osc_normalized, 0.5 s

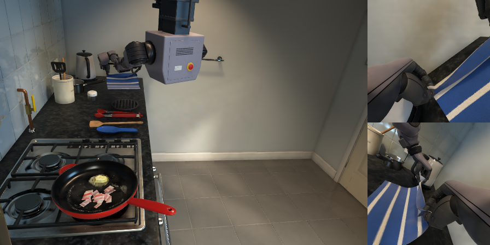R 689 -164 94, 16 31 -94, 65 68 34, 0, tips 14 40 122, 21 53 123, 5 45 63, -12 43 56, -28 40 51. L 782 23 75, 23 -13 -96, -83 49 -26, 0, tips 15 -40 123, 21 -54 124, 5 -45 63, -12 -43 56, -28 -40 51. Base. Camera -1137 962 695, 65 -63 -43, -66 -75 10

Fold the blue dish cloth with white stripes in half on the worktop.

[-0.117, 0.029, -0.109, -0.056, 0.048, 0.013, 1.00, 0.000, 0.000, 0.000, 0.000, 0.000, 0.000, 0.000, 0.000, 0.000, 0.000, 0.000, 0.000, 0.000, 0.000, 0.000, -0.111, 0.039, -0.035, 0.024, 0.046, 0.014, 1.00, 0.000, 0.000, 0.000, 0.000, 0.000, 0.000, 0.000, 0.000, 0.000, 0.000, 0.000, 0.000, 0.000, 0.000, 0.000, 0.000, 0.000, 0.000]
